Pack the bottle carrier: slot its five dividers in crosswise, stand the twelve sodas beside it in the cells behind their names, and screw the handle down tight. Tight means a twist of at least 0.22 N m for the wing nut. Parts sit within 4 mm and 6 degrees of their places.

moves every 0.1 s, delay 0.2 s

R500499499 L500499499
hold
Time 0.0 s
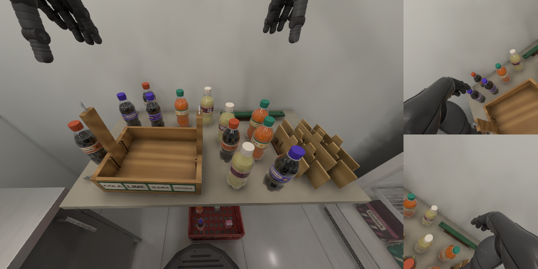C544 R540508340500600500498500600096t515488623i521606624m504606625r487607622l472604602e598504283 L448510317500600500502500400096t515512623i521394624m504394625r487393622l472396602e391511276 E499538

Li501500500r500511501l500502501
Li502500500m501500500r500542494l502524507
Lm502500500r502564467l506554496
Li502500500r503552448l507562468
Lr502523454l504539454
Lr501504475l502512462
hold
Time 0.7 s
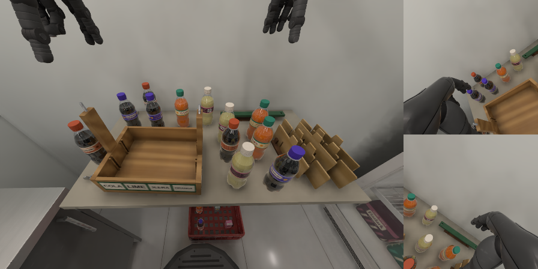C544 R540508340500600500498500600096t515488623i521606624m504606625r487607622l472604602e598504283 L448510317500600500502500400096t515512623i523395624m505394625r488449604l476436606e391511276 E499538

Lr500500498
Lr500500498l500500498
Ri501500500r500489501l500498501
Ri502500500m501500500r500458494l502476507 Lr500500499
Rm502500500r502436467l506446496
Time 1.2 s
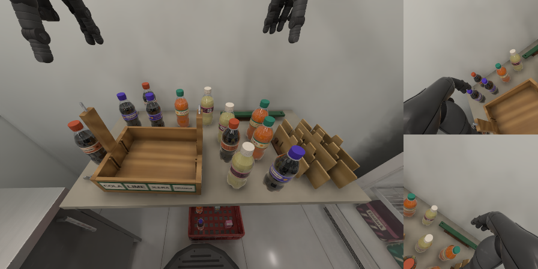C544 R540508340500600500498500600096t515488623i521606624m504606625r487606622l472604602e598504283 L448510317500600500502500400096t515512623i524395624m506394625r490460567l479461560e391511276 E499538

Rr503448447l507438468
Ri501500500r502475456l504461454
Rl502488462
hold
Rr500501495l501501494
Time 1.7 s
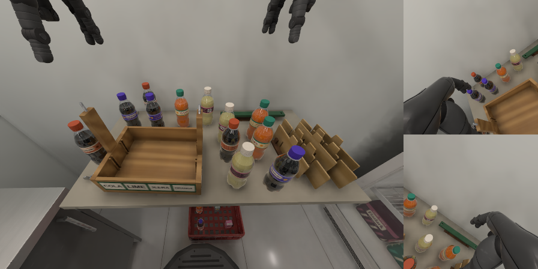C544 R540508340500600500498500600096t515488623i523605624m506606625r490539572l478538570e598504283 L448510317500600500502500400096t515512623i524395624m506394625r490460566l478461560e391511276 E499538

R501497498l500500498 L501497498
R501491497e499497502 L501491497e500493498
R500484496501500500500e498491502 L500484496501500500500e500486497
R500478496e498484501 L500478496e501481496
R500474497e496480500 L500474497e503478498
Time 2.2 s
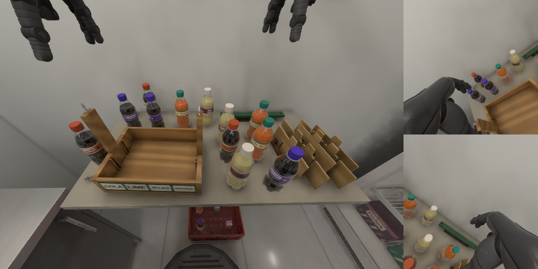C543 R540507340500600500498500600096t515488623i524605624m506606625r490540567l479539560e597504283 L448509317500600500502500400096t515512623i524395624m506394625r490460566l478461560e391511276 E499538

R500470499e494478500 L500471499e505476498
R500474500e495479500 L500474500e503478499
R500476500e497479499 L500476500e503478498
R500478500e499479498 L501477499e501479498
R500478499e499479498 L501478499e501479498
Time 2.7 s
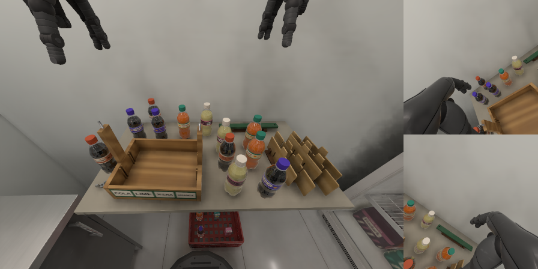C541 R540506344500600500498500600096t515488623i524605624m506606625r490540566l478539560e595506289 L448509322500600500502500400096t515512623i524395624m506394625r490460566l478461560e392512280 E499538

R500478499e499479499 L501478499e501479499
R501475499e498478499 L500476500e502478499
R500478500e499479500 L500478500e501479499
R500478500e499479500 L500478500e501479499
R500477500e498479500 L500477500e501478499
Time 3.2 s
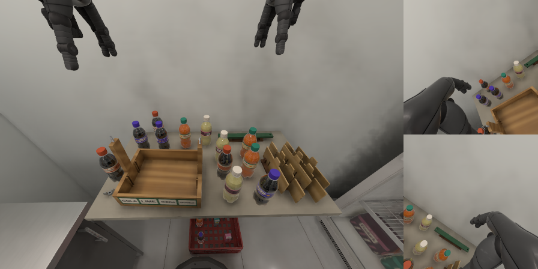C539 R540508349500600500498500600096t515488623i524605624m506606625r490540566l478539560e594509292 L448510326500600500502500400096t515512623i524395624m506394625r490460566l478461560e393515284 E499538

R501478500e498480500 L500477499e501479499
R500480499e499482501 L500480499e501480500
R500480499e499481501 L500480499e500480500
R500481499500500500500e500481501 L500481499e499480500
R501485499e502484502 L500485499e498483500
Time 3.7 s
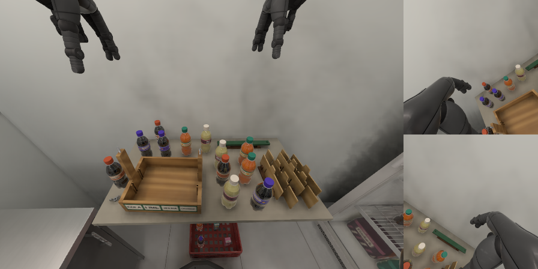C538 R540509352500600500498500600096t515488623i524605624m506606625r490540566l478539560e593510294 L448511329500600500502500400096t515512623i524395624m506394625r490460566l478461560e393516285 E499538

R501492499e502492502 L501492499e498490500
hold
L500499499499500500500
L500498498
hold
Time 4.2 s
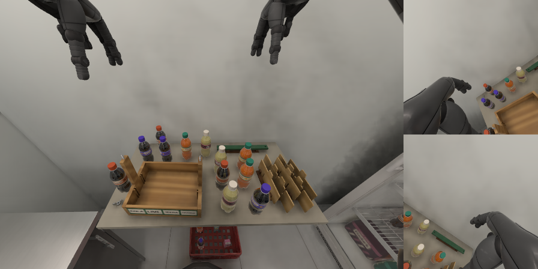C538 R540511352500600500498500600096t515488623i524605624m506606625r490540566l478539560e594511295 L448513329500600500502500400096t515512623i524395624m506394625r490460566l478461560e392516285 E499538

hold
E503504
E514520
E528539
E535548
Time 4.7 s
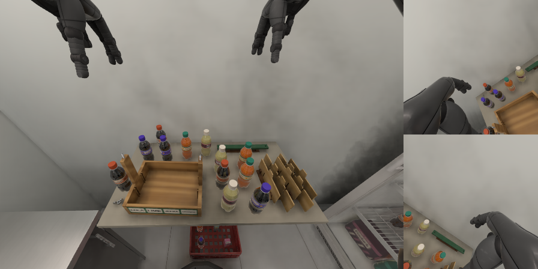C538 R541511352500600500499500600096t515488623i524605624m506606625r490540566l478539560e594511295 L449513330500600500502500400096t515512623i524395624m506394625r490460566l478461560e393516286 E499539

E528538
L500498498
hold
hold
hold
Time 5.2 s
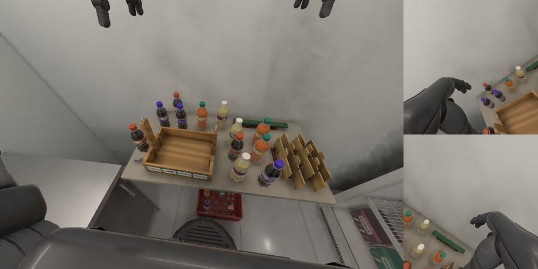C549 R557507348500600500512500599096t515488623i524605624m506606625r490540566l478539560e602508284 L463509338500600500488500401096t515512623i524395624m506394625r490460566l478461560e402512303 E507550

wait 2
R506504502499501510500t500502501i500495501m500498500e510505495
R511511505497502520500t500507501i500489501m500492500e520514492
R518519507495505531500t500511501i500486501m500488500e529528492
R520525507493507537500t500512501i500488500m500488500e533539492
R521530507490509543500t500512500i500489500m500488500e535549490
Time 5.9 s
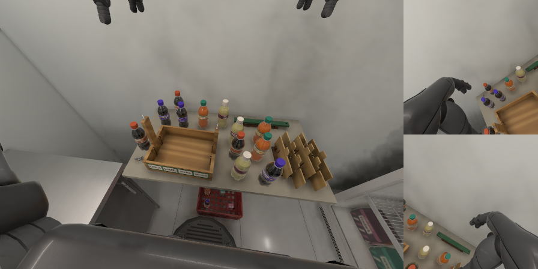C549 R559509349488599498514503599096t515490624i524600625m506604625r490540566l478539560e606510282 L463509338500600500488500401096t515512623i524395624m506394625r490460566l478461560e402512303 E507550

R520535507487511547500t500512500i500489500m500488500e534557487
R520538506485514548500t500512500i500489500m500488500
R520539504483515547500t500512500i500489500m500488500
R520537503482516545500t500511500i500488500m500488500
R520538503480517544500t500510500i500488500m500488500
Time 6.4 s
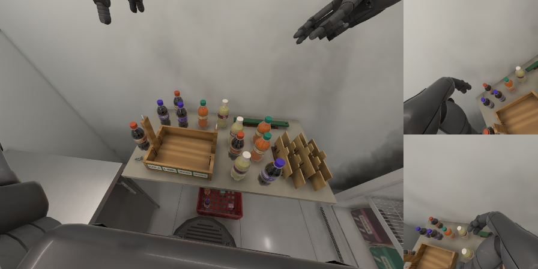C549 R566524353423563491517534592058t515509624i524581626m506584625r490540566l478539560e622534276 L463509338500600499488499401096t515512623i524395624m506394625r490460566l478461560e401512303 E507550

R519539502479519542500t500510500i500489500m500488500
R519539501480520541500t500510500i500494500m500493500
R519538501480521540500t500509500i500496500m500495500e513522458
R520536501480522539500t500504500m500497500e510514460
R518534502480524538500m500499500
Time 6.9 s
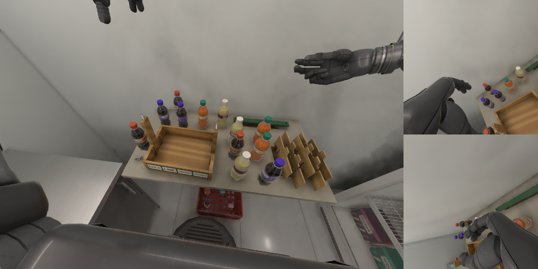C549 R575541355401492511502571571025t515525625i524564626m506566625r490540566l478539560e632555258 L463509338500600500488500401096t515512623i524395624m506394625r490460566l478461560e401512303 E507550

R515533503479527537500t500505499i500497499m500496499r500500499l501500499
R512531503479528535500t500502500i500500499m500499500l501500500
R510529502478528532500i500501500
R507522500482522523500
R504513500487515515500
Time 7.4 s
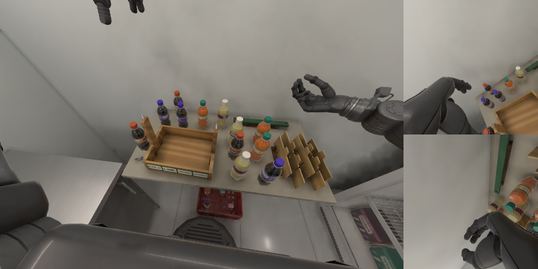C549 R586557359439448560475585547014t515532624i524561625m506562625r490540566l479539559e636560241 L463509339500600500488500401096t515512623i524395624m506394625r490460566l478461560e401512304 E507550

R502509500490511511500
R502509500491510510500
R503509499490510510500
R504511499488511511500e501482504
R505514498486513512500
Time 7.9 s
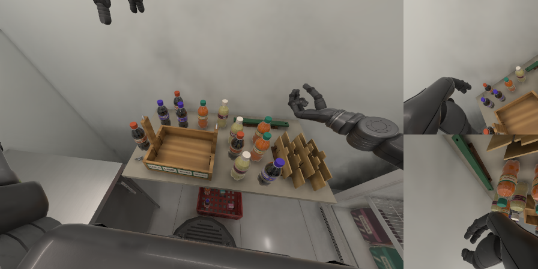C549 R590566360474453584461585536017t515531625i524563626m506563625r490540566l479539559e637555239 L463509339500600500488500401096t515512623i524395624m506394625r490460566l478461560e401512304 E507550

R505519498484513512500
R506519497482515513500
R507521496476518518500
R508523494471522522500
R508523491468523524500
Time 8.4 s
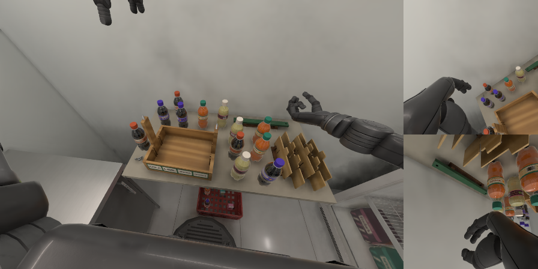C549 R593574360499469595451583526017t515531625i524563626m506563625r490540566l479539559e637548241 L463509339500600500488500401096t515512623i524395624m506394625r490460566l478461560e401512304 E507550

R507523489466522525500
R507523488464522527500
R505522486463522529500
R501522482462521530500
R498521479463518529500
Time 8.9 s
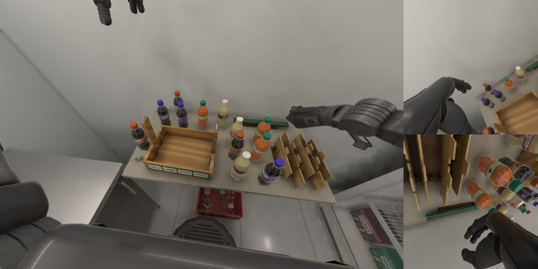C549 R600589355537533587425566507017t515531625i524563626m506563625r490540566l479539559e635539248 L463509339500600500488500401096t515512623i524395624m506394625r490460566l478461560e401512304 E507550

R496520479465516528500
R497519480468513526500
R498519481470512524500
R500517482473511522500
R501515485478509518500
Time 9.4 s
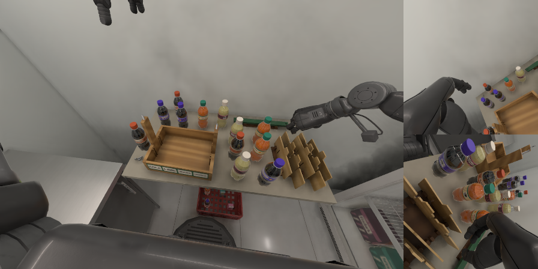C549 R599602344525590535403525505017t515531625i524563626m506563625r490540566l479539559e632538257 L463509339500600500488500401096t515512623i524395624m506394625r490460566l478461560e401512303 E507550

R502511488484506514500
R501506493491503507500
hold
hold
hold
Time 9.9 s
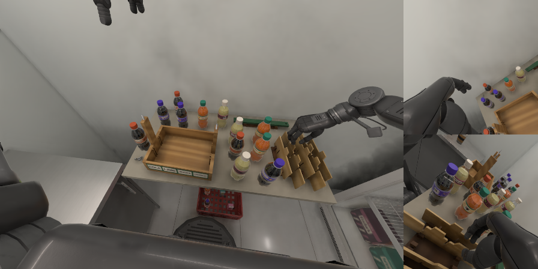C549 R599610336500600500401500513017t515531625i524563626m506563625r490540566l479539559e631543263 L463509338500600500488500401096t515512623i524395624m506394625r490460566l478461560e401512303 E507550

hold
hold
R499498498
hold
hold
hold
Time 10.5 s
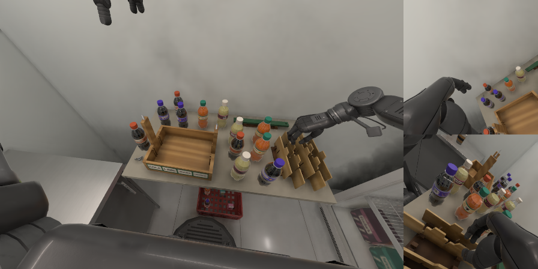C549 R599610336500600500401500513017t515531625i524563626m506563625r490540566l479539559e631543263 L463509339500600500488500401096t515512623i524395624m506394625r490460566l478461560e401512303 E507550

hold
R499506499
R499514499e498501505
R499519500500501500500
R499517500t500503500i500497500m500497500
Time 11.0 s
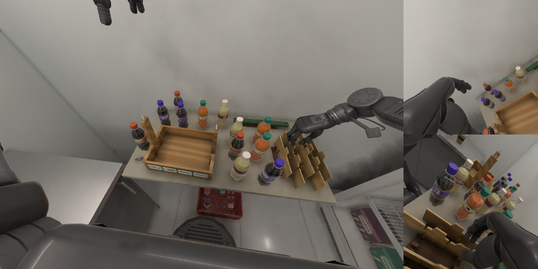C549 R599611336500600500401500513017t515531625i524563626m506563625r490540566l479539559e631543263 L463509339500600500488500401096t515512623i524395624m506394625r490460566l478461560e401512303 E507550

R499512500t500505500i500494500m500495500
R499505500t500505500
R499501499t500505500i500494500m500495500
Rt500505500i500494500m500495500
R499499499t500505500i500494500m500495500
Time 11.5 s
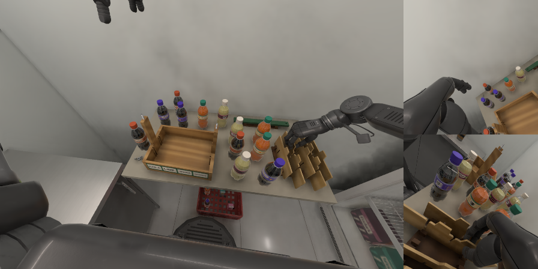C549 R599617336500600500401500514007t515536625i524558626m506558625r490540566l479539559e630544265 L463509338500600500488500401096t515512623i524395624m506394625r490460566l478461560e402512303 E507550

Rt500505500i500495500m500495500
Rt500506497i499497498m500498498
R499491500t501512495i498494497m500496497r500500497l500500498
R500476500500499501500t502518493i498493496m500494496
R499459500500502501500t502516494r500500497l501500497
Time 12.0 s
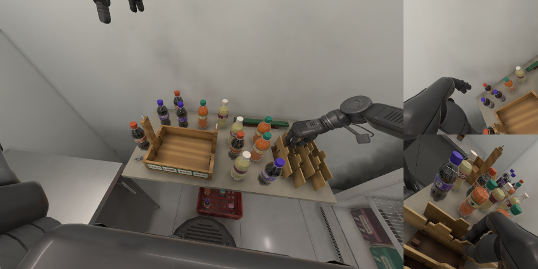C549 R599617336500600500401500514000t515538625i524553626m506554626r490540566l479539559e630545265 L463509338500600500488500401096t515512623i524395624m506394625r490460566l478461560e402512303 E507550

R496449499500506500500i498492497r500500497l501501497e503482489
R491442499500511500500e503478485
R485440500500515500500r500500497l500500498
R479441500500517500500i498491497r500500497l500500498
R474443500501517500500
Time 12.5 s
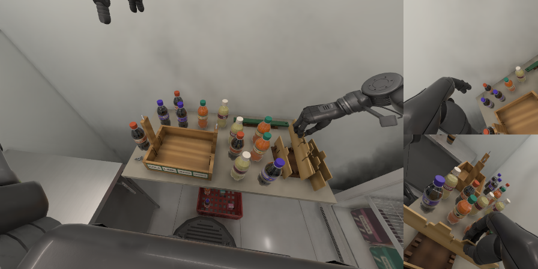C549 R597595337500600500403499524000t515540624i524554626m507554625r490540561l479540555e631538260 L463509338500600500488500401096t515512623i524395624m506394625r490460566l478461560e401512303 E507550

R468447500501517500500r500501497l500501498e498479492
R462450502500518500500
R456455504500518500500
R453461505500518500500r500501499l500501499
R450465506500518500500e484468511
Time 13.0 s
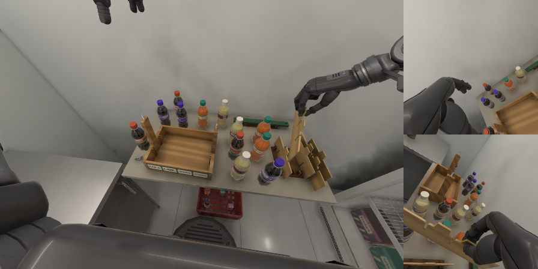C549 R582569338500600501415500552000t515540624i524553626m507554625r490541557l478541552e631528255 L463509339500600500488500401096t515512623i524395624m506394625r490460566l478461560e401512304 E507550

R449470508500518500500e478464515
R446478510501518500500r500501499l500501499e473462517
R444487510501518500500e468463519
R442494510501518500500e462462522
R441499510501518500500e454461523
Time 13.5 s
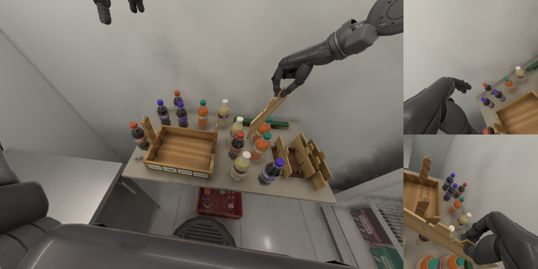C549 R557555343501600501434500575000t515540624i524553626m507554625r490542556l478542551e622512262 L463509339500600499488499401096t515512623i524395624m506394625r490460566l478461560e402512303 E507550

R441506509501518500500e449464524
R442513507500518500500e448474527
R444520505500518500500e445480527
R448525504501518500500
R451530502501518500500
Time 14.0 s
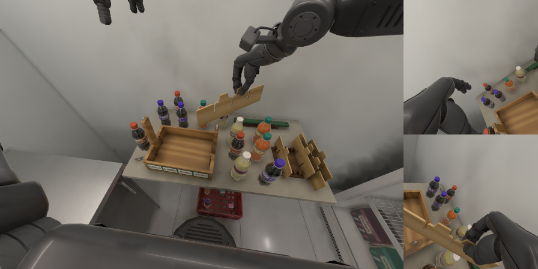C549 R528558348503600501461500592000t515540624i524553626m507554625r490542556l478542551e599495274 L463509339500600500488500401096t515512623i524395624m506394625r490460566l478461560e402512303 E507550

R453534498501518500500e443500526
R457539496501518500500e453516533
R461542495501518500500e461529538
R464543495501518501500e464538539
R466544493501517501500e466545537
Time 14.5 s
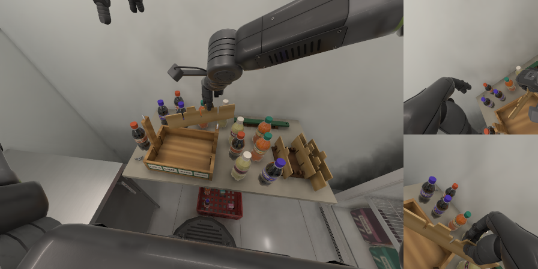C549 R506573348504600501487500599000t515540624i524553626m507554625r490542556l478542551e571492288 L463509338500600500488500401096t515512623i524395624m506394625r490460566l478461560e402512303 E507550

R470540492500515500500e468546531
R476531493500512500500e473540523
R484519496501508500500e482528514
hold
R500502499t503515495i497491496r499501500
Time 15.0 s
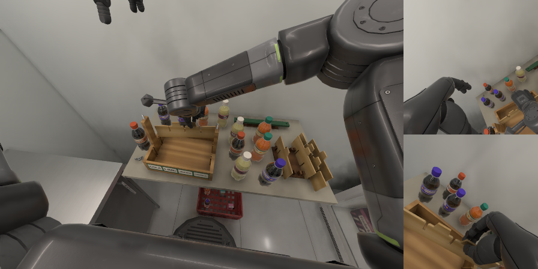C549 R489595345504600500516499599000t515540624i524553626m507554625r490542556l478542551e555513304 L463509338500600499488499401096t515512623i524395624m506394625r490460566l478461560e403512303 E507550

R502499499
hold
hold
hold
hold
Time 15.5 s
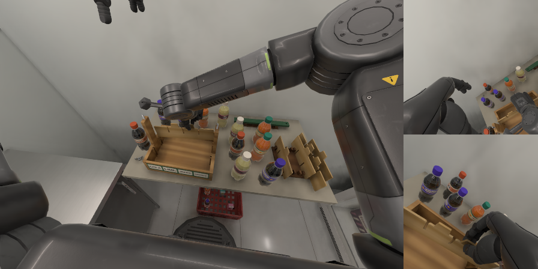C549 R488596345504600500518499598000t516540624i524553626m507554625r490543556l478542551e553516305 L463509338500600500488500401096t515512623i524395624m506394625r490460566l478461560e402512303 E507550

R502498499
hold
R503499499
hold
R501499499500501500500
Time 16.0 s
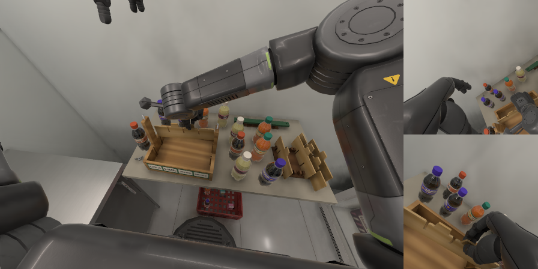C549 R488596346504600500518499598000t516540624i524553626m507554625r490543556l478542551e553516305 L463509338500600500488500401096t515512623i524395624m506394625r490460566l478461560e403512303 E507550

hold
R500500498501500501500
R501501497502500502500e504506503
R502502497502501502500e506510505
R502503497502501502500e506512505
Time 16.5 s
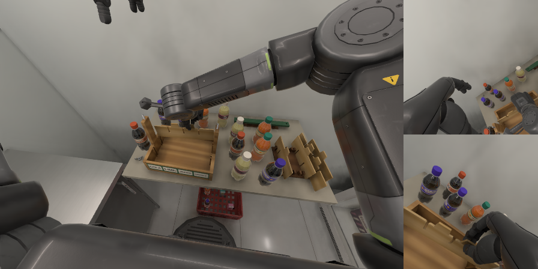C549 R488596346504600501518499598000t516540624i524553626m507554625r490543556l478542551e553516305 L463509338500600500488500401096t515512623i524395624m506394625r490460566l478461560e403512303 E507550

R502503497503500502500e505511504
R502503497503500502500e505510504
R501502497e504510504
R501503497e502511504
R501503498e501509503
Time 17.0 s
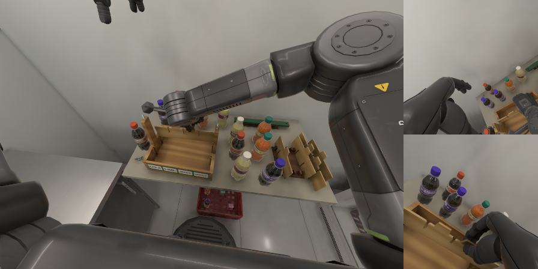C549 R488598345501600505519495598000t516540624i524553626m507554625r490543556l478542551e556521307 L463509338500600500488500401096t515512623i524395624m506394625r490460566l478461560e402512303 E507550

hold
hold
hold
R501500499
R502502499e500507502
R502504499e502513504
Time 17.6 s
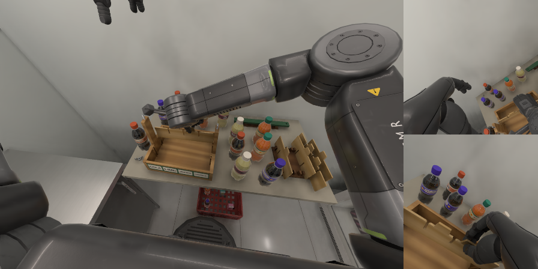C549 R488600345501600505519495598000t516540624i524553626m507554625r490543556l478542551e557524309 L463509338500600500488500401096t515512623i524395624m506394625r490460566l478461560e402512303 E507550

R502505499e503514504
R502505499e502511503
R501505499501500501500
R501505499
R501505499500500502500
